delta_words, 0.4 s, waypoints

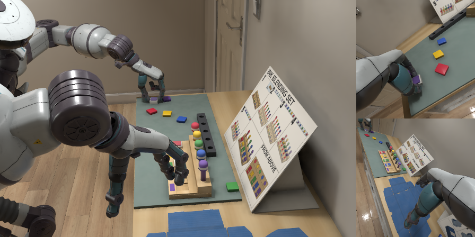R -75 472 596, 0 100 0, 74 0 68, 119, tips 21 -14 152, 30 130 154, 6 130 155. L -123 730 1545, 5 100 0, -100 5 0, 16, tips 21 -32 153, 23 -82 155, 9 -54 86. Base. Camera 763, -1 48 88, 100 3 0

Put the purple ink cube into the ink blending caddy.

R right 0t500500500i500500500 L right 7 up 35 near 40 cw 3 tipright 1 close 15t501494499i501505499m500500497 B500500500
